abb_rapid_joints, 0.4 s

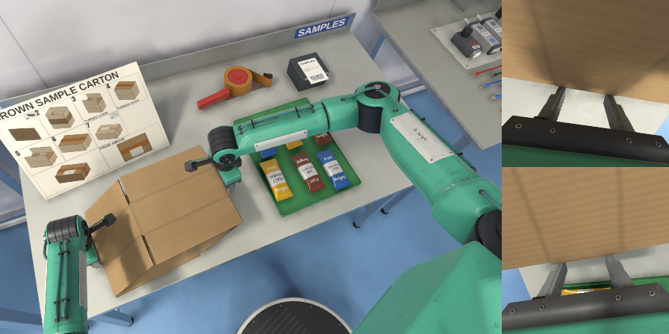R joints 70 30 -93 88 73 -79 -15, 603 -138 122, -1 -3 -100, 97 -25 0, 60. L joints 54 25 -67 53 59 -76 -79, 711 269 20, 1 2 -100, -97 25 0, 60. Torso joints 781. Base. Camera 279 159 1051, 29 -37 -88, -69 -72 7
T_ROB_R: MoveAbsJ [70.3,30.2,-92.5,87.9,72.6,-78.6,-15.3], vmax, fine, tool0;
T_ROB_R: g_MoveTo 60.1;
T_ROB_L: MoveAbsJ [54.4,24.7,-67.0,52.6,59.2,-75.7,-79.0], vmax, fine, tool0;
T_ROB_L: g_MoveTo 60.3;
Set_torso [780.5];
Set_base [0.0,0.0,0.0];

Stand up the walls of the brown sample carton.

T_ROB_R: MoveAbsJ [73.6,26.3,-92.2,82.6,76.1,-79.0,-25.8], vmax, fine, tool0;
T_ROB_L: MoveAbsJ [48.6,27.9,-59.7,60.9,68.0,-74.4,-72.6], vmax, fine, tool0;
T_ROB_L: g_MoveTo 60.2;
Set_base [-0.1,0.0,0.0];
